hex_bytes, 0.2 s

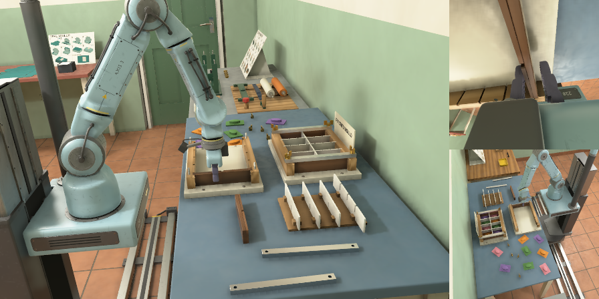R -64 551 1123, 0 100 0, 6 0 -100, 24. Base. Camera 603, -3 39 92, 100 7 0

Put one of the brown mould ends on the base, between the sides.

80A7D97D9800800800AAD800800800
